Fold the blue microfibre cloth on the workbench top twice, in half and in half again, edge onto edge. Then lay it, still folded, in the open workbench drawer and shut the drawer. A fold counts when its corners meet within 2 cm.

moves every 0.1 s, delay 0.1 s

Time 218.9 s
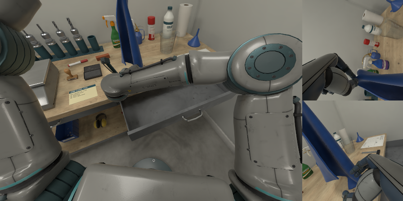C554 R470583357453551572584499554045t515518622i521577623m504578623r488578619l472580607e548531290 L471518387449580531475521405000t517453621i516439622m507467571r492471564l483469556e441517285

hold
hold
hold
hold
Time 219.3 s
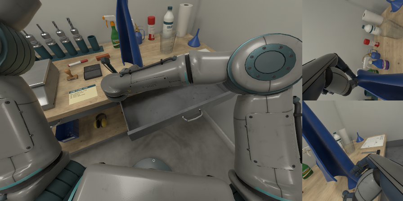C554 R470583357453551572584499554045t515518622i521577623m504578623r488578619l472580607e548531290 L471518387449580531475521405000t517453621i516439622m507467571r492471564l483469556e441517285

hold
hold
hold
hold
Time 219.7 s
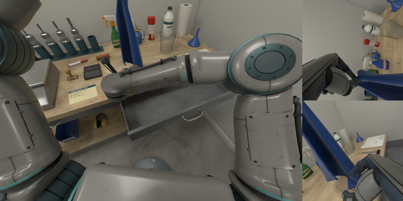C554 R470583357453551572584499554045t515518622i521577623m504578623r488578619l472580607e548531290 L471518387449580531475521405000t517453621i516439622m507467571r492471564l483469556e441517285

hold
hold
R496499508t500502500i500498500r500499500l500499500
R491499517t500508499i500495500m500498500r500497500l500497500
R490499521t500505500i500497500m500499500
